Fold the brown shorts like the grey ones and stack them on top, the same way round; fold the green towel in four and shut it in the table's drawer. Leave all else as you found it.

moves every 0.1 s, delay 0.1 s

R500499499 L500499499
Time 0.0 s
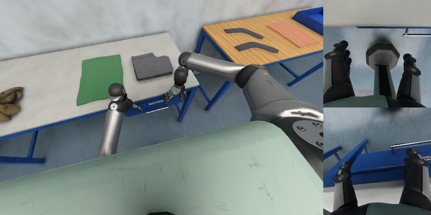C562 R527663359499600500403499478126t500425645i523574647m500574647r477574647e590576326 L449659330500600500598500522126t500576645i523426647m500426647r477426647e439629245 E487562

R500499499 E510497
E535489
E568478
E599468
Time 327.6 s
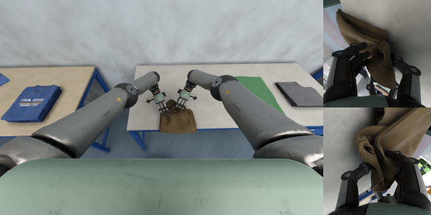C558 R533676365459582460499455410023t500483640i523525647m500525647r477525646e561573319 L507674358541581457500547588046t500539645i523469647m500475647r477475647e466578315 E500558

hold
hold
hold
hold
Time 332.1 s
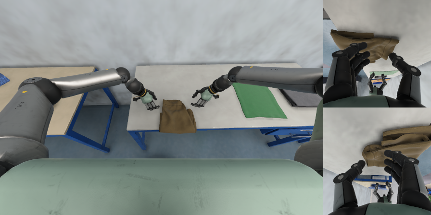C558 R561654360455589510500511401046t500461645i523525647m500525647r477525646e621546298 L489654355544589510500489599046t500539645i523469647m500475647r477475647e399567311 E500558

R508495458507500502500e531506460 L495495463506501498500
R504497461507499502500 L497497464507501498500
R500500462507499502500 L498500465507501498500
R497503461507499502500 L500503464508501498500
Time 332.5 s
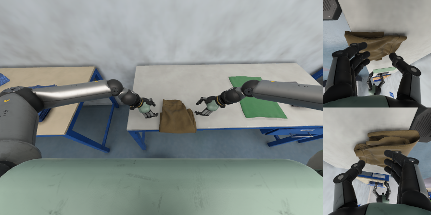C558 R564652343453586519500522402046t500461645i523525647m500525647r477525646e635548280 L488652340547586519500479598046t500539645i523469647m500475647r477475647e387569302 E500558

R497505459508499502500e516511461 L502505463508501497500e485509481
R497506458508499502500 L504507462508501497500
R497508458508499503500 L505508461508501498500
R496509461508499503500 L506509463508500498500
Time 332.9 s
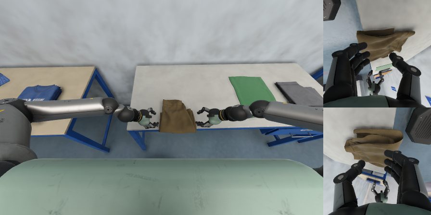C558 R562655324450581530500535406046t500461645i523525647m500525647r477525646e644552260 L489655322550581529501466594046t500539645i523469647m500475647r477475647e379575292 E500558

R496511462508499502500 L507511465508500497500
R496512467508499502500 L508512470508501497500
R496512472508499502500 L507512474508501498500
R496512480507499502500e500508490 L507512481508501498500
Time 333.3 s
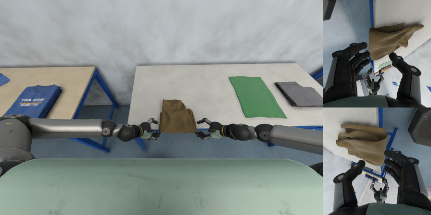C558 R561660310447575539500546411046t500461645i523525647m500525647r477525646e645554250 L493660310553576538500455589046t500539645i523469647m500475647r477475647e378585282 E500558

R496513484507499502500e499510497 L507513486508500498500
R496515487506500501500e498511503 L507514490507500499500
R495514491506500500500e497513506 L506515491506500500500
R494516492506500500500 L506516493506500500500
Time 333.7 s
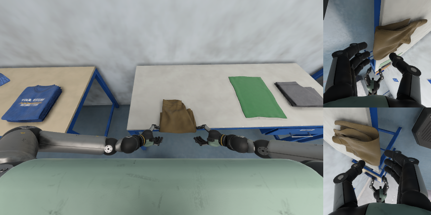C558 R559666305446571545500554416046t500461645i523525647m500525647r477525646e645559250 L496666305554571545500446584046t500539645i523469647m500475647r477475647e380594277 E500558

R493518492505500500500 L506517493506500499500e513519495
R492518493505500500500 L506518493505500499500
R493518495505500500500 L506518495505499500500
R493518495504500500500e492522507 L507519495505499500500
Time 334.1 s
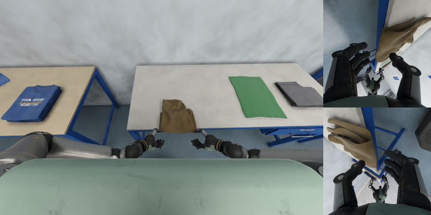C558 R556674302446567551500560420046t500461645i523525647m500525647r477525646e642567255 L499674303555567550500440580046t500539645i523469647m500475647r477475647e386602274 E500558

R493518495504500500500e492522505 L506519495504500500500
R493517497504500500500 L505517497504500500500
R493516499504500500500 L505516498504500500500
R493516499503500500500 L504516498503500500500
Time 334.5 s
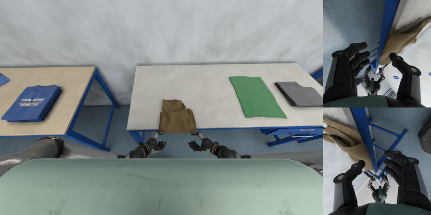C558 R553682302445564554500565424046t500461645i523525647m500525647r477525646e638576258 L502682301555564554500435576046t500539645i523469647m500475647r477475647e392608272 E500558

R494514498503500500500 L503513498503500500500
R497507499 L502507498
R499501499
hold
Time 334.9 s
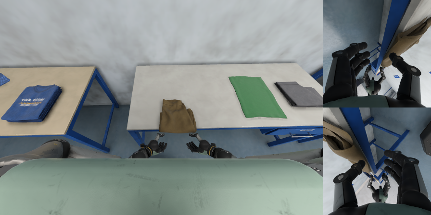C558 R552686301445562556500567426046t500461645i523525647m500525647r477525646e636581259 L503686301555562556500433574046t500539645i523469647m500475647r477475647e394611271 E500558

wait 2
L500500500
R499500501 L500500501
R499501501 L500500501
L499500501
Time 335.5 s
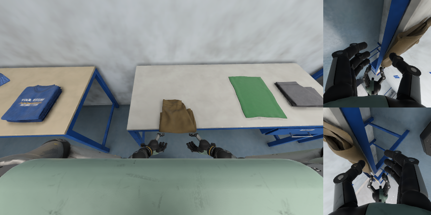C558 R552686302445562556500567426046t500461645i523525647m500525647r477525646e636581259 L503686302555562556500433574046t500539645i523469647m500475647r477475647e394611271 E500558

hold
hold
Lt500504500i500502500m500502500
Lt500518500m500510501r500506500
Lt500509502m500510500
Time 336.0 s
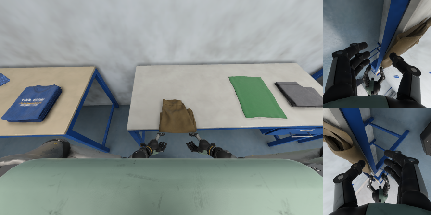C558 R552686302445562556500567426046t500461645i523525647m500525647r477525646e636581259 L503686302555562556500433574048t500543645i523470647m500478647r477476647e394611271 E500558

Lt500510501m500509500
Lt500508501m500505499r500502500
Lt500509501
Lt500508500
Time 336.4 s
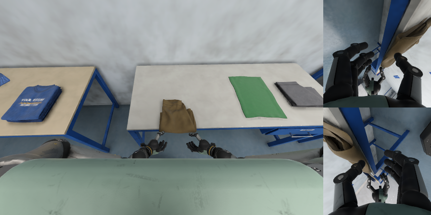C558 R552686302445562556500567426046t500461645i523525647m500525647r477525646e636581259 L503686302555562556500433575051t500555647i523470647m500486647r477480647e394611271 E500558

Lt500508500
Lt500509499
Lt500508499
Lt500508499
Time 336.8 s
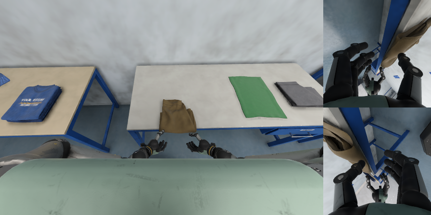C558 R552686302445562556500567426046t500461645i523525647m500525647r477525646e636581259 L503686302555562556500433575060t500564647i523470647m500486646r477480647e394611271 E500558

Lt500508499
Lt500507499
Rt500491500i500504500m500492500r500495500 Lt500508498
Rt500485500m500490500 Lt500508497
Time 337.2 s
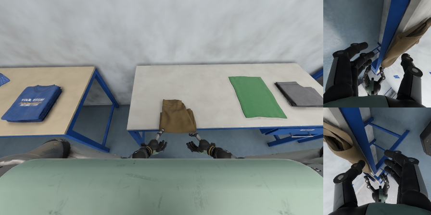C558 R552686302445562556500567426046t500461645i523525647m500525647r477525646e636581259 L503686302555562556500433575068t500572645i523470647m500486646r477480647e394611271 E500558

Rt500489501i500504500m500490500 Lt500508497
Rt500491501m500493500 Lt500508497
Rt500493501r500499500 Lt500507497
Rt500493501 Lt500507497
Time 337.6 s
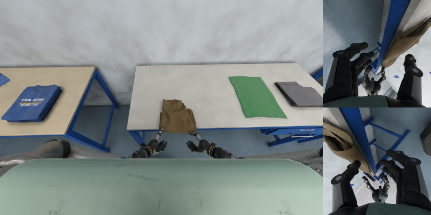C558 R552686302445562556500567426048t500447646i523529647m500514647r477520646e636581259 L503686302555562556500433575078t500582642i523470647m500486646r477480647e394611271 E500558

Rt500493501 Lt500506496
Rt500493500
Rt500492500 Lt500502499
Rt500492500 Lt500502499
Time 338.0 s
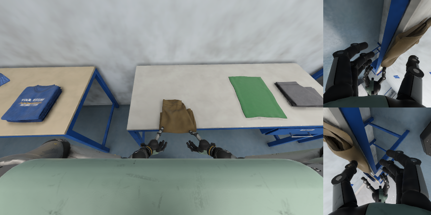C558 R552686302445562556500567426056t500439647i523529647m500513647r477520646e636581259 L503686302555562556500433575083t500587639i523470647m500486646r477480647e394611271 E500558

Rt500492499 Lt500501500
Rt500492499 Lt500499500
Rt500491498
R499499500t500492498
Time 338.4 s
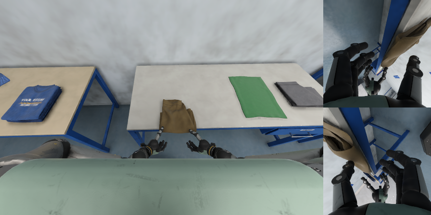C558 R552686302445562556500567426065t500430646i523529647m500513647r477520646e636581259 L503686302555562556500433575083t500588639i523470647m500486646r477480647e394611271 E500558

R499500503t500491497 L500501502t500501500
R499502505501500500500t500492497 L501502505501500500500
R499502507t500492497 L501502508
R499502508501500500500t500492497 L501502509501500500500t500499500
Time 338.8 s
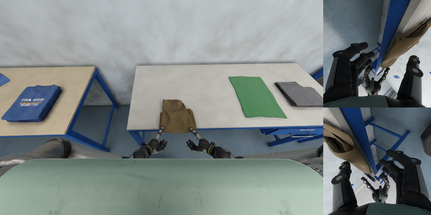C558 R552687304445562556500567426073t500422643i523529647m500513647r477520646e636581260 L504687304555562556500433574084t500588638i523470647m500486646r477480647e395611272 E500558

R499502509502501500500t500493496 L501503509t500499500
R499502510t500494496 L501503510502500500500
R499502511501500500500 L501501511t500501500
R499501512502500499500t500497498 L500501512501500500500
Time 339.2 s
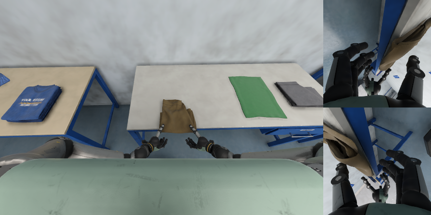C558 R551688309445561558499569427082t500413639i523529647m500513647r477520646e634583262 L504688309554561558500431573083t500588639i523470647m500486646r477480647e396611274 E500558

R498500514t500498499 L500500514501500500500
R498499515 L501499515t500499500
R499498516500500500500 L500499516e502495511
R499498515 L500499516
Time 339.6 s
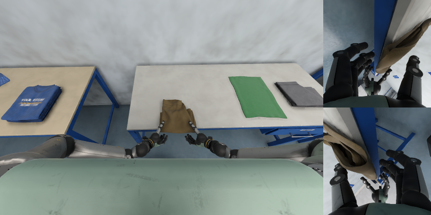C558 R551689316446560559500570428084t500411638i523529647m500513647r477520646e633584264 L505689316554560558500431572083t500588639i523470647m500486646r477480647e397610277 E500558

R499498512499500500500 L500498513t500501500
R499498507498500500500 L500497507498500500500
R499496504496500500500 L499496504496500500500
R499494503494500500500 L499495503494500500500t500499500
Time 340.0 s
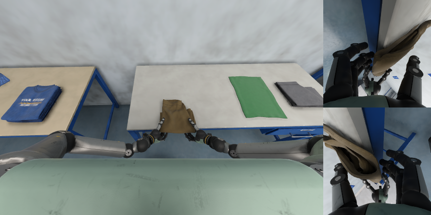C558 R551688320446562557500567426084t500411638i523529647m500513647r477520646e633582266 L505688320554562557500433574084t500589638i523470647m500486646r477480647e397608280 E500558

R500493502493500500500 L500493502493500499500
R500492502493500500500 L500492501493500500500
R499492501494500500500 L499492501493500500500t500501500
R499492500495500499500 L499492500494501500500
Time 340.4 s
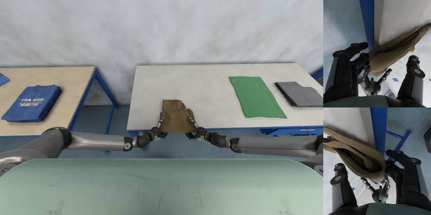C558 R551685321446567550499559420084t500411638i523529647m500513647r477520646e635578266 L505685321554568550500441581083t500587639i523470647m500486646r477480647e394604282 E500558

R499492499495500499500 L499492500496500500500
R500493499496500500500 L499494499496500500500t500499500
hold
R499498499
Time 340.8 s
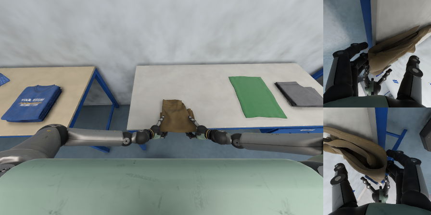C558 R551683321446570546500555416084t500411638i523529647m500513647r477520646e636575266 L505683321554570546500445584083t500588639i523470647m500486646r477480647e393602284 E500558

L500499499t500501500
hold
hold
Lt500499500
hold
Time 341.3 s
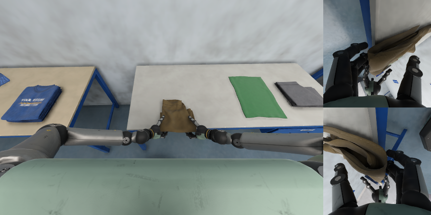C558 R551683320446570546500555416084t500411638i523529647m500513647r477520646e636575266 L505683321554570546500446584084t500588638i523470647m500486646r477480647e393602284 E500558

L500499498
Lt500501500
hold
hold
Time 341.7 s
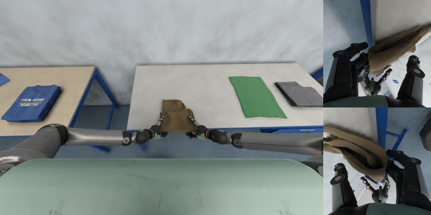C558 R551683320446570546500555416084t500411638i523529647m500513647r477520646e636575266 L505683321554570546500446584084t500588638i523470647m500486646r477480647e393602284 E500558

Lt500493503m500514494
Lt500483509
Lt500470513
Lt500465511
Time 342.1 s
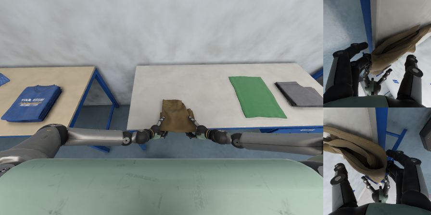C558 R551683320446570546500555416084t500411638i523529647m500513647r477520646e636575266 L505683321554570546500446584060t500576645i523470647m500498642r477480647e393602284 E500558

Lt500464508m500503499
Lt500463504
Lt500463499
Lt500464495
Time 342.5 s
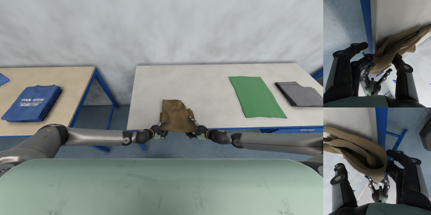C558 R551683320446570546500555416084t500411638i523529647m500513647r477520646e636575266 L505683321554570546500446584018t500536653i523470647m500500641r477480647e393602284 E500558

Lt500468492
L499500499t500474490
Lt500477489
Lt500478489
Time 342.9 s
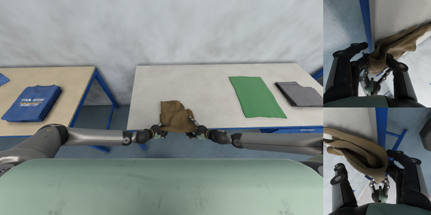C558 R551683320446570546500555416084t500411638i523529647m500513647r477520646e636575266 L505682321555570546500445584004t500516649i523470647m500494643r477480647e393602284 E500558

Lt500478487
Rt500509505m500493498 Lt500478487
Rt500510505m500487494 Lt500479487
Rt500524511
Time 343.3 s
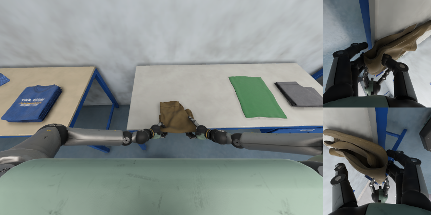C558 R551683320446570546500555416074t500416641i523529647m500508645r477520646e636575266 L505682321555570546500445584004t500510645i523470647m500488645r477480647e393602284 E500558

Rt500532511m500491495
Rt500536509
Rt500537505
Rt500537500
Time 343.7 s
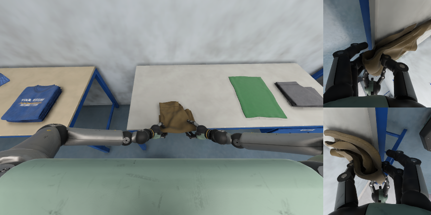C558 R551683320446570546500555416032t500451652i523529647m500500641r477520646e636575266 L505682321555570546500445584004t500508644i523470647m500486646r477480647e393602284 E500558

Rt500536496
Rt500535492
Rt500533489
Rt500529488
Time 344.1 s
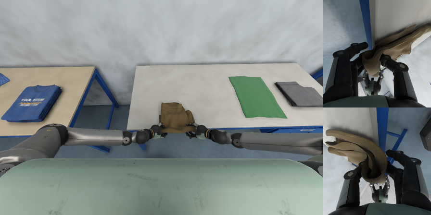C558 R551682321446570547500555417007t500480649i523529647m500504643r477520646e636575266 L505683321555570546500445584004t500508643i523470647m500486646r477480647e393602284 E500558

Rt500526487
Rt500525486
Rt500524486
hold
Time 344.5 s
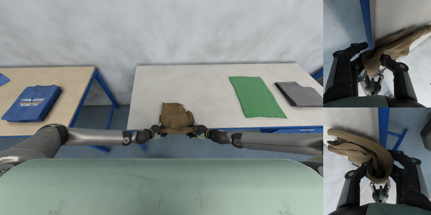C558 R551682321446570547500555417006t500488645i523529647m500512645r477520646e636575266 L505683321555570546500445584004t500508643i523470647m500486646r477480647e393602284 E500558

hold
hold
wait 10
R500497497e500496503 L499497497
R500494496e502494501 L499493496
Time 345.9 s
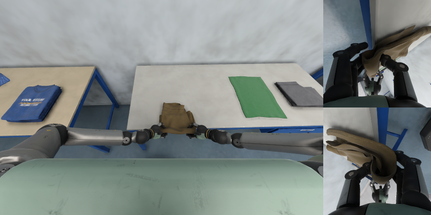C558 R551682321446570546500555417006t500491643i523529647m500514646r477520647e636574267 L505682321555570546500445584004t500508643i523470647m500486646r477480647e393601284 E500558

R500492496 L499491496
R500491495 L500491496
R500493497 L500493497
hold
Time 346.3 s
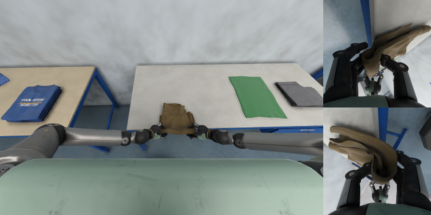C558 R551679319446570546500555416005t500492643i523529647m500515646r477520647e638572265 L505679319554570546500446584003t500507643i523470647m500486646r477480647e392601283 E500558

Rm500484494
R499499499
hold
Rm500484494
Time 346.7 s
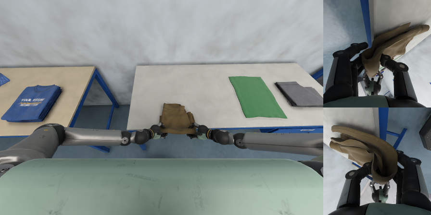C558 R551679319446570546500555416005t500493642i523529647m500515646r477520647e638572265 L505679320554570546500446584003t500507643i523470647m500485646r477480647e392600284 E500558

hold
R499499498
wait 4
Lt500484490m500507500
Lt500478485
Lt500479485
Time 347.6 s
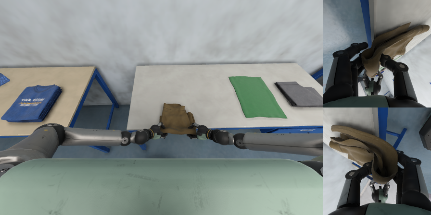C558 R551679319446570546500555416005t500493642i523529647m500515647r477520647e638572265 L505679319554570546500446584003t500504641i523470647m500483648r477480647e392601284 E500558

Rm500484494
Lt500486489
hold
hold
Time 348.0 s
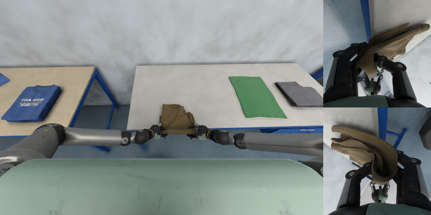C558 R551679319446570546500555416005t500493642i523529647m500516647r477521647e638572265 L505679320554570546500446584000t500495635i523470647m500478650r477478648e392601284 E500558

Rm500484494
hold
hold
hold
Rt500512494m500492500
Rt500522485 Lt500489491
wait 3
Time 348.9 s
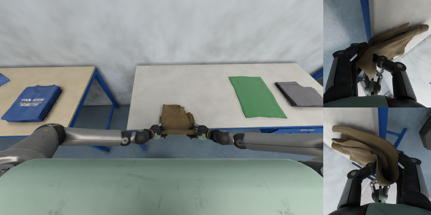C558 R551679319446570546500555416002t500502637i523529647m500522650r477523647e638572265 L505679319554570546500446584000t500494634i523470647m500478650r477477648e392601284 E500558

hold
hold
Lt500490491m500515496
Lt500490491
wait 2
Lt500490491
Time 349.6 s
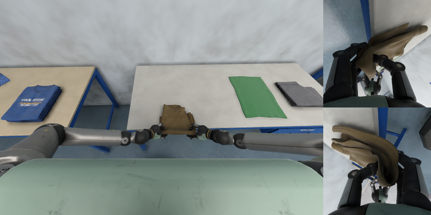C558 R551679319446570546500555416001t500504636i523529647m500522650r477523647e638572265 L505679319554570546500446584000t500494633i523470647m500477650r477476648e392601284 E500558

Lt500490491
hold
R500497500499500500500 L499497499t500491492
R500492501498500499500 L499492500498500500500
R500486502498500499500 L499487501497499501500
R500484502497501499500 L499484502497499501500t500490492
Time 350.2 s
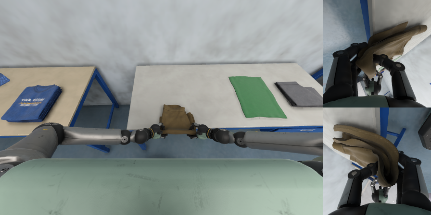C558 R551676319446572545500553415001t500504636i523530647m500522650r477523647e639570265 L505676320554572544500448585000t500494633i523470647m500477650r477476648e391599285 E500558

R499483502496501499500 L499483502497499501500t500490491
R499482503496501499500 L499482503496499501500
R500480504496501499500 L500480503496500501500
R500478504495500498500 L500479503495500501500t500491492
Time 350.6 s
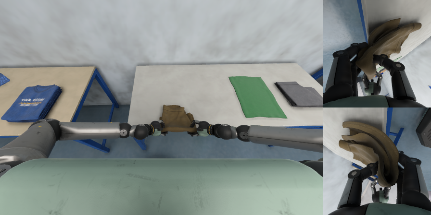C558 R551668321448575541499548412001t500504636i523530647m500523650r477524647e640565264 L505668321552575541500452588000t500493632i523470647m500476651r477476648e390595288 E500558

R500478504495500498500 L499478504495499501500e502485516
R499477505495501498500 L499476504495499502500e504484518
R499475505494501498500 L500475505494499502500
R499474506494501498500 L500475505494499502500
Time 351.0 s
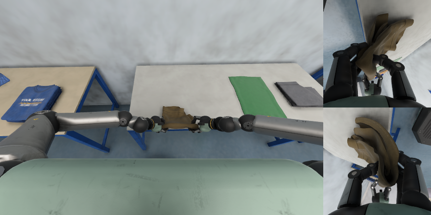C558 R551659323451580535500540408001t500504636i523530647m500523650r477524647e641560264 L505659323550579535500459591000t500493631i523470647m500476651r477476648e392589294 E500558

R499474506494501498500 L499474506494500502500
R499473507494501498500 L499473506493500502500t500491492
R499473508493500498500 L499473507493499503500
R499472509493500498500 L499473508493499503500t500491492
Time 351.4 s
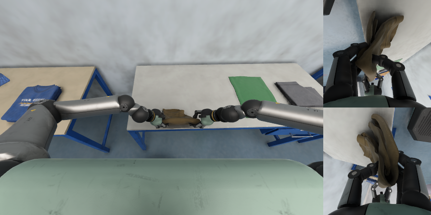C558 R550648326453584527500531405001t500504636i523530647m500523651r477524647e641556267 L505647327547584528500468595000t500492631i523470647m500476651r477476648e396582303 E500558

R499472509493501497500e495488517 L499473508492500503500t500491492
R499472509493501497500e494487518 L499473508492500503500t500492492
R499472509493501497500e493488518 L499472509493499502500t500492493
R499473507493501497500t500511491e494487516 L499473507493499502500
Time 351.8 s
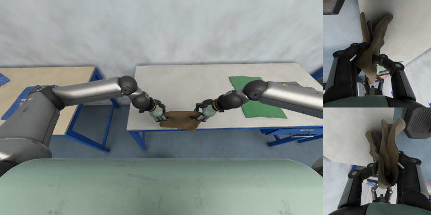C558 R550636330457588519500521402001t500505635i523530647m500523651r477524647e639551273 L505636330544588519500479598000t500492630i523470647m500476651r477476648e400573310 E500558

R499472506494500497500 L499473506494500503500t500492493e510477514
R499473505495500498500 L499473505495500503500e509469514
R499474505495500498500 L500473504495499502500e507465512
R499475504496500498500 L499475504496499502500t500492492e505466509
